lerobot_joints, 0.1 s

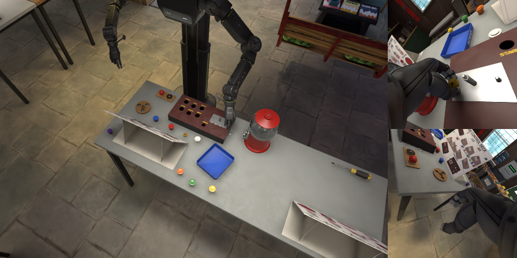R joints -13 63 -11 115 66 -45 -18, 396 -297 953, 0 0 -100, 76 65 0, 50, tips 13 8 104, 20 71 106, 5 71 105, -8 34 56, -18 33 50. L joints -8 55 -10 87 25 -43 49, 438 502 876, 0 1 -100, -87 -49 -1, 18, tips 13 -24 104, 20 -55 105, 5 -56 105, -9 -34 54, -18 -33 49. Torso joints 880. Base. Camera 1253 720 2090, -47 -25 -84, -47 88 0
{"right_j1.pos": -12.7, "right_j2.pos": 63.3, "right_j3.pos": -11.4, "right_j4.pos": 115.1, "right_j5.pos": 66.0, "right_j6.pos": -44.7, "right_j7.pos": -17.6, "right_grip.pos": 62, "right_thumb_x.pos": 12.6, "right_thumb_y.pos": 8.3, "right_thumb_z.pos": 104.1, "right_index_x.pos": 19.9, "right_index_y.pos": 70.5, "right_index_z.pos": 105.6, "right_middle_x.pos": 5.2, "right_middle_y.pos": 70.5, "right_middle_z.pos": 105.1, "right_ring_x.pos": -8.0, "right_ring_y.pos": 34.0, "right_ring_z.pos": 55.6, "right_little_x.pos": -18.0, "right_little_y.pos": 32.9, "right_little_z.pos": 50.0, "left_j1.pos": -8.2, "left_j2.pos": 55.0, "left_j3.pos": -10.0, "left_j4.pos": 87.4, "left_j5.pos": 25.2, "left_j6.pos": -43.4, "left_j7.pos": 49.3, "left_grip.pos": 23, "left_thumb_x.pos": 13.0, "left_thumb_y.pos": -24.1, "left_thumb_z.pos": 103.8, "left_index_x.pos": 19.9, "left_index_y.pos": -54.5, "left_index_z.pos": 104.8, "left_middle_x.pos": 4.8, "left_middle_y.pos": -55.8, "left_middle_z.pos": 104.9, "left_ring_x.pos": -8.7, "left_ring_y.pos": -33.6, "left_ring_z.pos": 54.1, "left_little_x.pos": -17.9, "left_little_y.pos": -32.7, "left_little_z.pos": 49.1, "t1.pos": 880.0, "forward.pos": 0.0, "left.pos": 0.0, "turn_left.pos": 0.0}

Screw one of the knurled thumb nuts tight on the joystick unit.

{"right_j1.pos": -12.3, "right_j2.pos": 63.1, "right_j3.pos": -11.6, "right_j4.pos": 114.8, "right_j5.pos": 66.2, "right_j6.pos": -44.8, "right_j7.pos": -17.9, "right_grip.pos": 62, "right_thumb_x.pos": 12.6, "right_thumb_y.pos": 7.4, "right_thumb_z.pos": 104.9, "right_index_x.pos": 19.8, "right_index_y.pos": 70.7, "right_index_z.pos": 105.6, "right_middle_x.pos": 5.2, "right_middle_y.pos": 70.3, "right_middle_z.pos": 104.9, "right_ring_x.pos": -8.0, "right_ring_y.pos": 34.0, "right_ring_z.pos": 55.7, "right_little_x.pos": -17.8, "right_little_y.pos": 32.9, "right_little_z.pos": 50.1, "left_j1.pos": -0.8, "left_j2.pos": 68.3, "left_j3.pos": -29.2, "left_j4.pos": 80.1, "left_j5.pos": 66.2, "left_j6.pos": -20.9, "left_j7.pos": 6.3, "left_grip.pos": 0, "left_thumb_x.pos": 13.8, "left_thumb_y.pos": -37.2, "left_thumb_z.pos": 100.5, "left_index_x.pos": 19.3, "left_index_y.pos": -48.5, "left_index_z.pos": 103.5, "left_middle_x.pos": 4.9, "left_middle_y.pos": -50.0, "left_middle_z.pos": 102.5, "left_ring_x.pos": -8.7, "left_ring_y.pos": -33.6, "left_ring_z.pos": 51.8, "left_little_x.pos": -17.8, "left_little_y.pos": -32.7, "left_little_z.pos": 48.1, "t1.pos": 879.9, "forward.pos": 0.0, "left.pos": 0.1, "turn_left.pos": 0.0}
